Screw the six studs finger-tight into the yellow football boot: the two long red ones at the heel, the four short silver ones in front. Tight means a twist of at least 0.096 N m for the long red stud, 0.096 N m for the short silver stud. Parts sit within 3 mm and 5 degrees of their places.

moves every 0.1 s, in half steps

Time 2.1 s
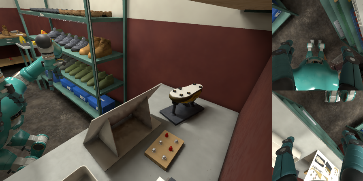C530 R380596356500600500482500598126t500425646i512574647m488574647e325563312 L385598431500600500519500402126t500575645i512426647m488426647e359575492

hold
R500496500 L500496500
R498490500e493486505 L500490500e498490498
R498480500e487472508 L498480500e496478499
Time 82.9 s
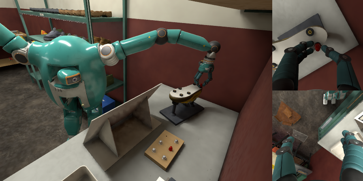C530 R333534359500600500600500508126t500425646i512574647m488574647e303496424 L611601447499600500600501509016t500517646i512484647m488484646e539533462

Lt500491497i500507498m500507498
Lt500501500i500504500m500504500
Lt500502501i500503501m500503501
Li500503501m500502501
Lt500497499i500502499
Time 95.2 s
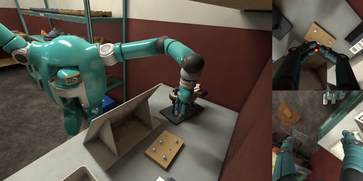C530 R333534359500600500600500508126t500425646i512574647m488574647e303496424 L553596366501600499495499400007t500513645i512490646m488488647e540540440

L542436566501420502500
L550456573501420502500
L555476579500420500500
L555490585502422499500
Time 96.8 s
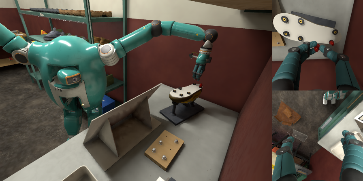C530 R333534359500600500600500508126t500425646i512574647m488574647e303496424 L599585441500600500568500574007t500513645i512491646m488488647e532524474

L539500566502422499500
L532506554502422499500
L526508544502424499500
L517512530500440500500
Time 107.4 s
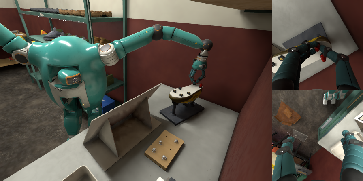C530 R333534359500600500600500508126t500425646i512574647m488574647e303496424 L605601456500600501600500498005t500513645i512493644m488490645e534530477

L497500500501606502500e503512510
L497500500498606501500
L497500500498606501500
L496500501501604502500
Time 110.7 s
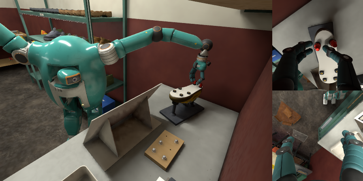C530 R333534359500600500600500508126t500425646i512574647m488574647e303496424 L604601456500600501543501410026t500522646i512479647m488479646e534533479

L500500500500390500500
L500500500500392500500e499496498
L500500500502390499500
L498500501502390499500
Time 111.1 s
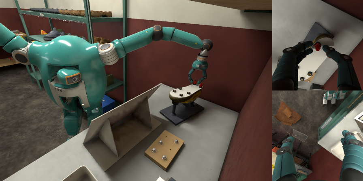C530 R333534359500600500600500508126t500425646i512574647m488574647e303495425 L604601456500600501596501472026t500522646i512479647m488479646e534531478

L500500500500390500500
L502500499499392498500
L500500500500392500500e499496496
L498500501500390500500
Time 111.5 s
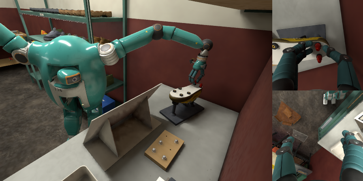C530 R333534359500600500600500508126t500425646i512574647m488574647e303496424 L604601456499600501585500552026t500522646i512479647m488479646e534529476

L500500500500396500500
L500500500500422500500
L500500500500452500500
L500500500500478500500
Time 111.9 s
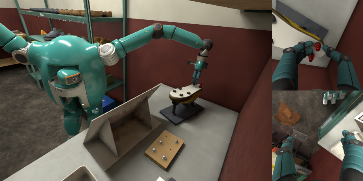C530 R333534359500600500600500508126t500425646i512574647m488574647e303496424 L604601456499600500550500586026t500522646i512479647m488479646e534528475

L500500500500494500500
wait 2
Lt500495500i500509500m500508501
Li500510500m500510500
Lt500494500i500506500m500505500
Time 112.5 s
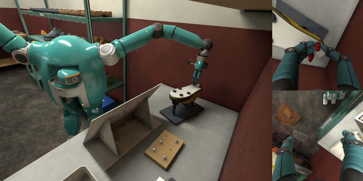C530 R333534359500600500600500508126t500425646i512574647m488574647e303496424 L604601456499600500548500588018t500519646i512484647m488484647e534528475

Lt500494500i500505500m500505500
Lt500495500m500503500
Lt500495498i500505499m500504499
Lt500490495i500508496m500508496
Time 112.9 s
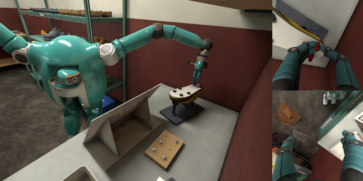C530 R333534359500600500600500508126t500425646i512574647m488574647e303496424 L604601456499600500548500588010t500515646i512489647m488488647e534528475

Lt500490495m500508496
L499500498500510500500t500489495i500507497m500509496
L499498498500528500500t500486494i500508497m500511496
L499498498500554500500t500482492i500512496m500514495
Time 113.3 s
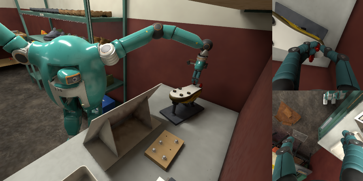C530 R333534359500600500600500508126t500425646i512574647m488574647e303496424 L604601456499600501556500583006t500514645i512492645m488489646e534528475

L502498499500582500500t500481491m500514494e500512510
L502498499500600500500t500482492m500513495
L500500497500606500500t500484493i500510496m500512495
L500500497500604500500t500486494i500508496m500511496
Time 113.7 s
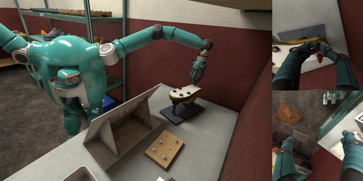C530 R333534359500600500600500508126t500425646i512574647m488574647e303496424 L605601456500600501593500536005t500513645i512493646m488490646e534530476

L500500500498606501500t500487494m500510496
L500500500498606501500t500488495i500506497m500509497e500512510
L499500498500604500500t500489496m500508497
L499500498500604500500i500505498
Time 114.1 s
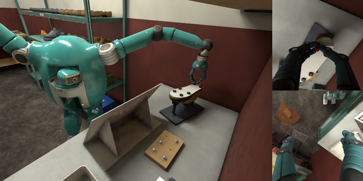C530 R333534359500600500600500508126t500425646i512574647m488574647e303496424 L605601456500600501591501458006t500514645i512492646m488489647e534532478

L497500500500606500500t500490496
L497500500500604500500m500508497e499510511
L497500500500604500500t500491496i500504498m500507497
L498500501498604501500
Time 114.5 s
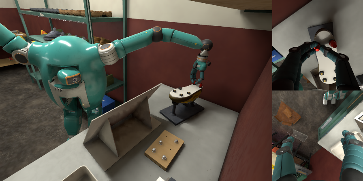C530 R333534359500600500600500508126t500425646i512574647m488574647e303496424 L605601456501600501523501403006t500514645i512492646m488489647e534533479

L498500501500606503500
L498500501501604502500
L498500501500604500500t500490496i500505498e500512510
L498500501500604500500i500506498m500508497
